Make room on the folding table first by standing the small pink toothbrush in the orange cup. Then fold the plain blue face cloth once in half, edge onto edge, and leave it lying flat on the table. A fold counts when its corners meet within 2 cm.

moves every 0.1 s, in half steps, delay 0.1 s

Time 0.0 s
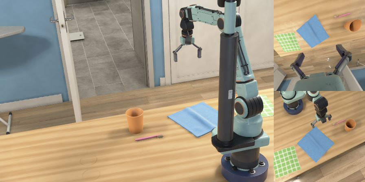C528 R541676630500600500402500480092e569617569

hold
R496506498498504502500
R493512495496508501494
R485528490491518505500
R478542485489528507495
R472554480485536510500
R468560478482540512495
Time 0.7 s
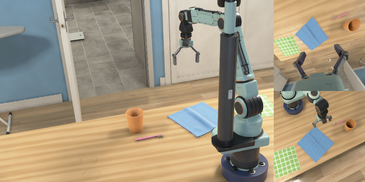C528 R539680629498600496401497489082e570617571

R468562478482542512500
R467564476482542512496
R466562478482542512500
R466562478480542514495
R466562478480542514500
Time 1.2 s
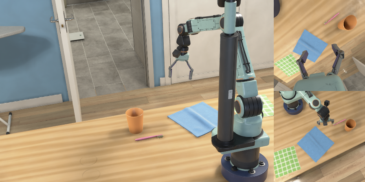C528 R532694624486598486403489520073e573620578

R467564476482542512495
R466564478482542512500
R466562478482542512496
R466562478482542514500
R466562478482542512495
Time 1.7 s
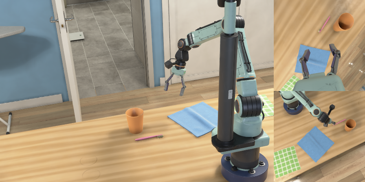C528 R524708619471593479416486552059e576625586

R466562478482542512500
R466562478482542512496
R466562478482542512500
R468564478482542512495
R468564478482542512500
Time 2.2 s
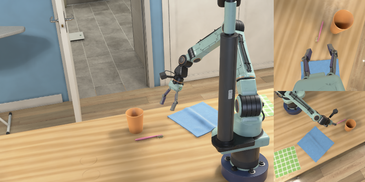C528 R517721614456587478438488577051e578632594

R466562478482542512496
R466560478482540512500
R468558478482540512500
R474552481485534510500
R480540485489526509500
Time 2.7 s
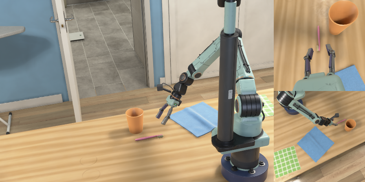C528 R510735609442580482466496594042e578643602

R487524492493516505500
hold
hold
hold
R494510497500502500496
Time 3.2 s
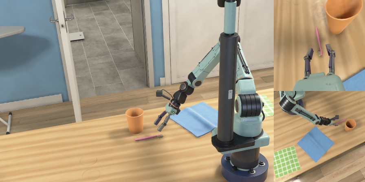C528 R507740608437577486478500598042e578648605

R487522494500502500491
R481538494
R479544493500502500488
R483544494
R488536497
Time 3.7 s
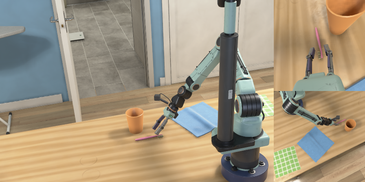C528 R504746607437577486479500598028e575653607

R494522499
R498510500
hold
R500500500500500500472
hold
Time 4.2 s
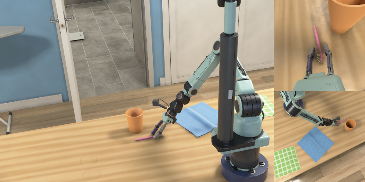C528 R502751606437577487479500598028e573657609

hold
hold
hold
hold
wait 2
R500484500502498498500
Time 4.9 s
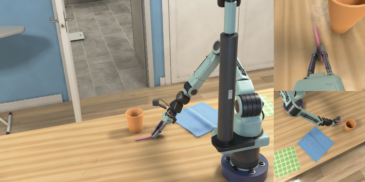C528 R502750606437577487479500598008e573657609

R500464502505496495500
R495434505510490487500
R493414509517486480500
R488408513522480472500
R486412512524478469500
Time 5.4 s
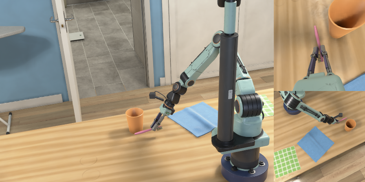C528 R502739607444582489473495596008e572647604

R484422512526478469500
R485426510526478469500
R483432510526478469500
R481434508526478469500
R479438509526478469500
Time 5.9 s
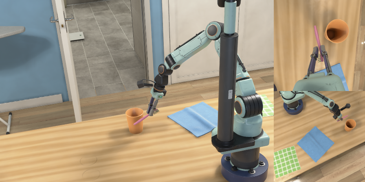C528 R498722610467594498455486588008e563632590

R478442511526478467500
R478446513524478467500
R478450513526476467500
R478456515526476469500
R478462517526476469500
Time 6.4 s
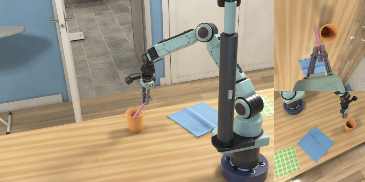C528 R494710613490599513437483576008e552629579

R475468519526478469500
R475472519526478469500
R475476521526478469500
R477480521526478469500
R477484521526478467500
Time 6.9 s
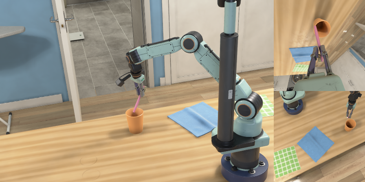C528 R489704616507595530423486562008e538633570

R477488521526478467500
R477492523526478469500
R479496522524478471500
R482498518519482476500
R489498511514488484500
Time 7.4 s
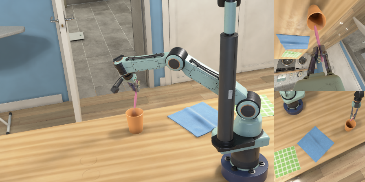C528 R484701622523583551411497545008e524644561

R493500507509494491500
hold
hold
hold
R500512500
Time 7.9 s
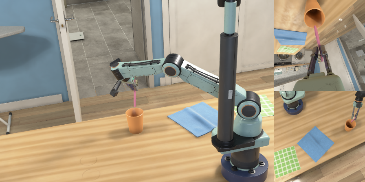C528 R483701623526578557409500541008e520648558

R500528500
R500554502
R500576504
R500594504
R500600504
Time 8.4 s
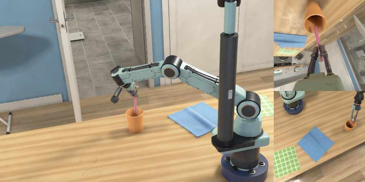C528 R483711623526578556409500541008e519651560

R500592502
R500580502
R500560500
R500542502500500500516
R500522500
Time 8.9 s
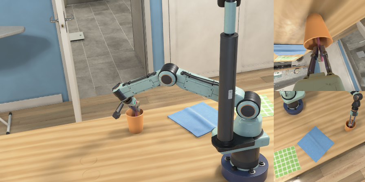C528 R482729624526578556409500541008e517659563

R500508500
hold
hold
hold
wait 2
R497486496
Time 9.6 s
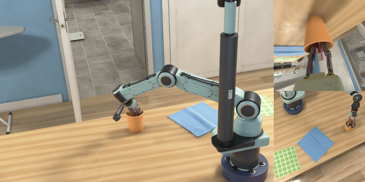C528 R482731624526578556409500541024e516661564

R496470487
R493438475498498500500
R498418468494494499503
R517416474488484499503
R542434485480474496500
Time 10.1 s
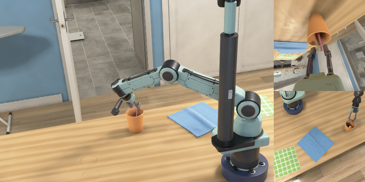C528 R482720620524579556408501539024e518655561

R563454498474468495500
R570470501472466495500
R572484505472466495500
R572496507475466493500
R572508507475464493500
